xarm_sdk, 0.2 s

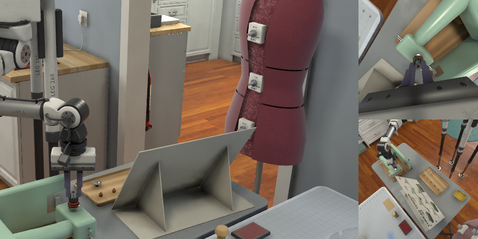R 779 70 165, 0 0 -100, -29 -96 0, 17. Base. Camera 2052 -250 901, -84 41 -37, 41 91 7
arm.set_servo_cartesian([778.5, 70.4, 165.3, 179.9, -0.1, -16.9])
arm.set_gripper_position(132)
base.move(0.0, 0.0, 0.0)

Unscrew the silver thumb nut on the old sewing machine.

arm.set_servo_cartesian([778.5, 70.4, 165.3, 179.9, -0.1, 12.1])
arm.set_gripper_position(112)
base.move(0.1, 0.0, 0.0)
